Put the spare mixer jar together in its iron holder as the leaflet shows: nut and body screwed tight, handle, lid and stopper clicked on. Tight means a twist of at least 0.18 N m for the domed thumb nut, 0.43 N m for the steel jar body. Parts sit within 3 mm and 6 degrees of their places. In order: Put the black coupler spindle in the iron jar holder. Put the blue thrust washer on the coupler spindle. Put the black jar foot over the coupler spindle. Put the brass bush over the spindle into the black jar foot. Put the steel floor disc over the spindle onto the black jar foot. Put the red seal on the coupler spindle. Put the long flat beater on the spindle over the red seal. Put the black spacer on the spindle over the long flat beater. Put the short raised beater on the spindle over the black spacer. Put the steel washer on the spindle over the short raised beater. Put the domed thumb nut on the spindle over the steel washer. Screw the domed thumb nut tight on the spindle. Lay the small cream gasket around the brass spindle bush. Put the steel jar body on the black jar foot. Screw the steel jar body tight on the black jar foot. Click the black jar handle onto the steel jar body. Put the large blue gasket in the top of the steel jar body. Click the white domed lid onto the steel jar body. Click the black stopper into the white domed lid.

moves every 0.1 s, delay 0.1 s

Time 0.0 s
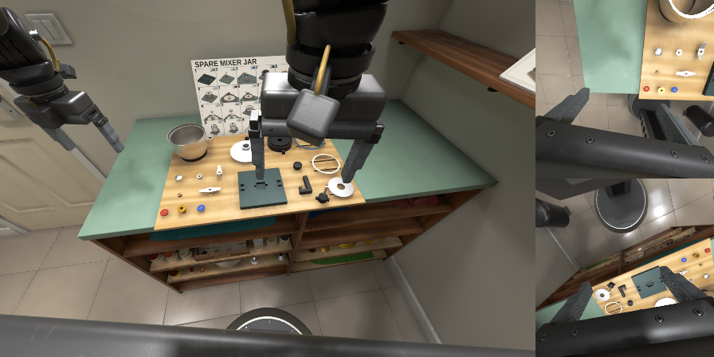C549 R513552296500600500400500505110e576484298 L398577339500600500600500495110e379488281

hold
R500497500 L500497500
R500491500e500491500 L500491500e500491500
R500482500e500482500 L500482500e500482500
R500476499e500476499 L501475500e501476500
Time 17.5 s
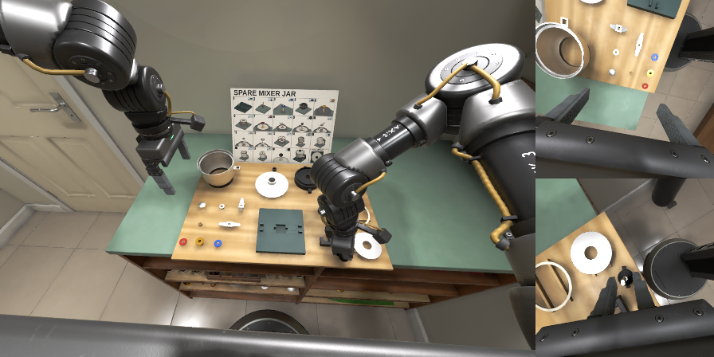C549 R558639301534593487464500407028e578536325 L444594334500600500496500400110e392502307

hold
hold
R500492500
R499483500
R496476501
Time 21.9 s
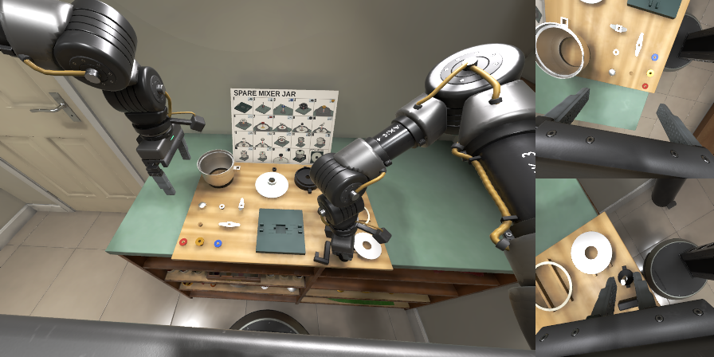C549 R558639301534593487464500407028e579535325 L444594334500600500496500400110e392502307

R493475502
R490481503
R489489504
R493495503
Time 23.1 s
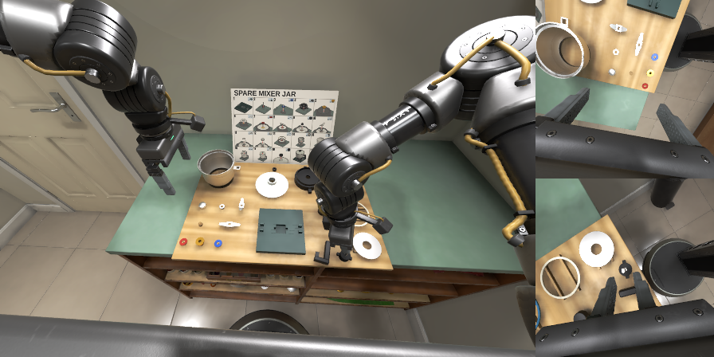C549 R555632302534593487464500407028e578529324 L444594334500600500496500400110e392502308

R507516498
R504510498
R501505499
hold
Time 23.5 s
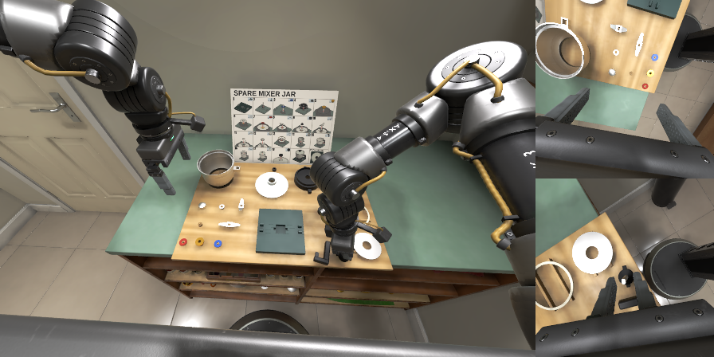C549 R558639301534593487464500407028e578535325 L444594334500600500496500400110e392502308

hold
R500499500500499500472
hold
hold
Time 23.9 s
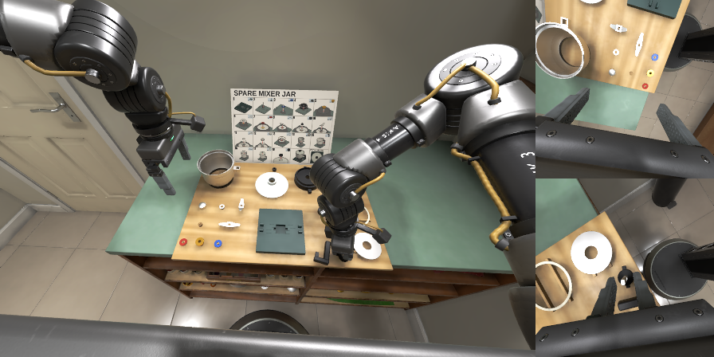C549 R558640301534593487465500406028e578536325 L444594334500600500496500400110e392502308

hold
hold
hold
hold
hold
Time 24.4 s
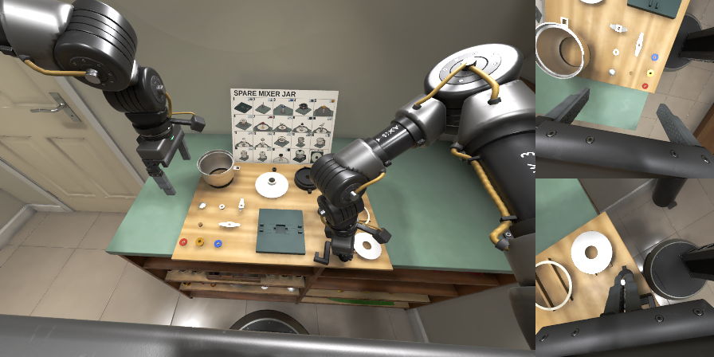C549 R558640301534593487465500406004e578536325 L444594334500600500496500400110e392502308

R501500500500501500524
hold
R500500500500500500500
hold
hold
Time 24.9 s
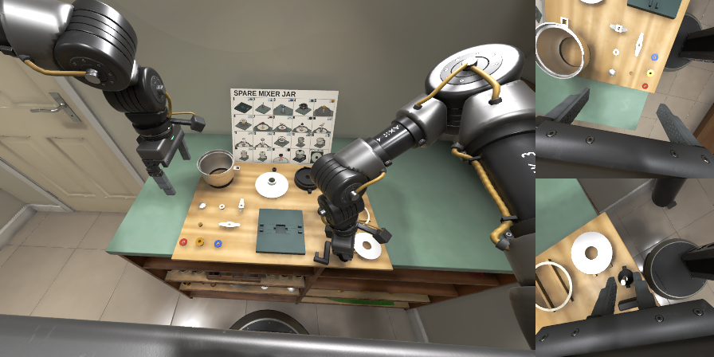C549 R558640301534593487465500406028e578536325 L444594334500600500496500400110e392502308

hold
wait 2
R500491500
R500482500
R497476501
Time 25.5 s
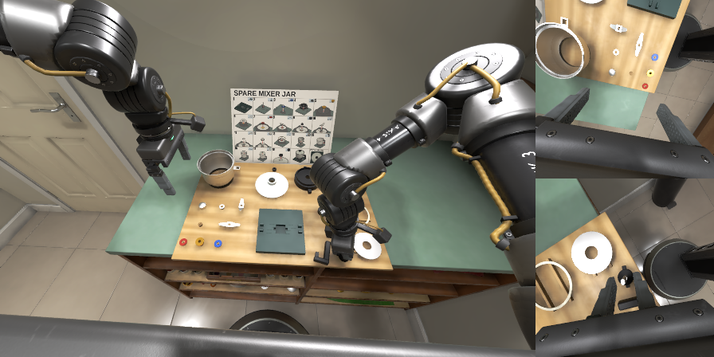C549 R558638301534593487465500406028e578535325 L444594334500600500496500400110e392502308

R493476502
R490481503
R489488504
R493495503
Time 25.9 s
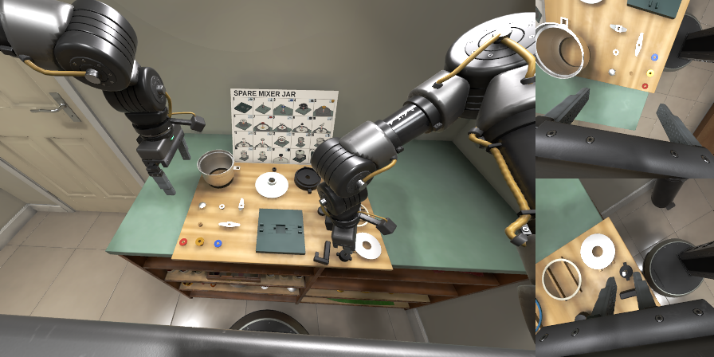C549 R555629302534593487465500406028e577526323 L444594334500600500496500400110e392502308

hold
hold
hold
hold
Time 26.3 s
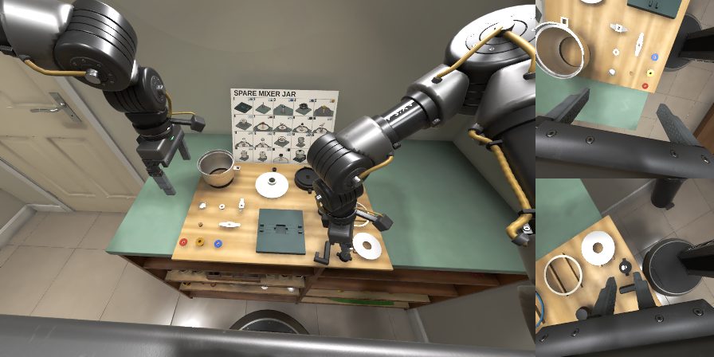C549 R554628303534593487465500406028e577525323 L444594334500600500496500400110e392502308

R504510499
R508520498500501500500
R510524497
R509523496e503517504
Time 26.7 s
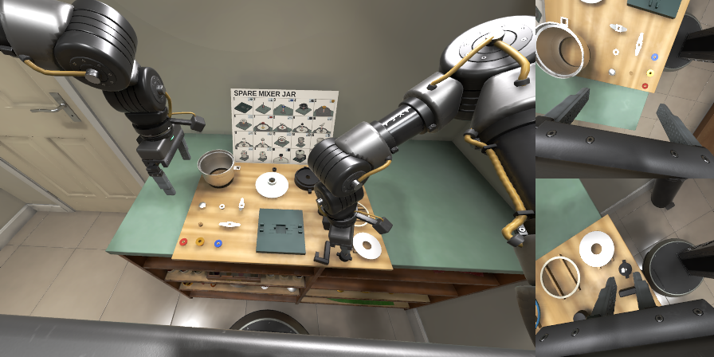C549 R555632302534593487464500407028e578529324 L444594334500600500496500400110e392502308

R506517497
R504510498
R501505499
hold
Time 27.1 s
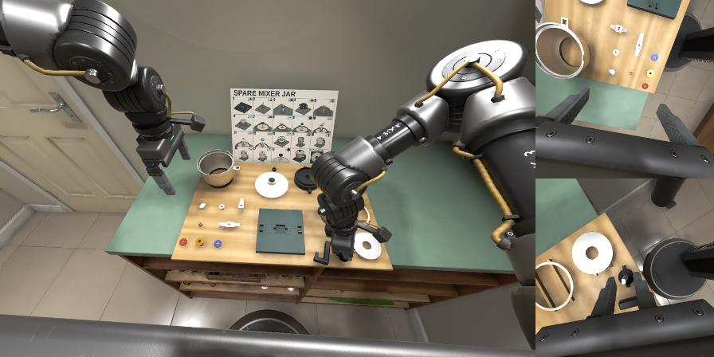C549 R558639301534593487464500407028e578535325 L444594334500600500496500400110e392502307

R500500500
R501499500500500500472
hold
R500500500
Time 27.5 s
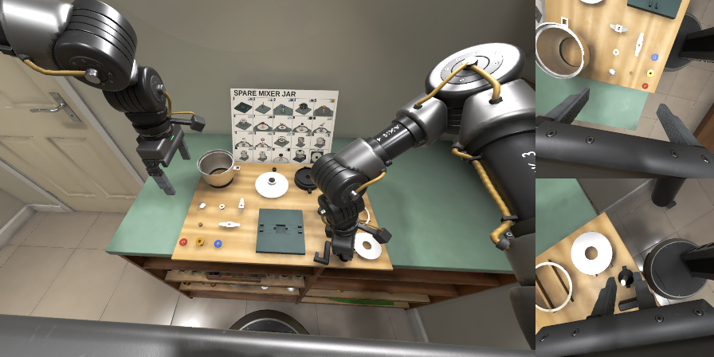C549 R558640301533593487464500407024e578535325 L444594334500600500496500400110e392502307

hold
hold
hold
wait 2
R498488500
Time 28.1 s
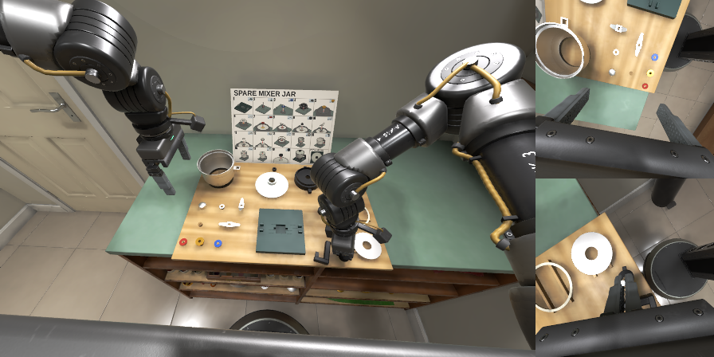C549 R558640301534593487464500407004e579535325 L444594334500600500496500400110e392502308

R494477502501499500500
R480472509500496500500
R464474515500493500500
R450479522500490500500
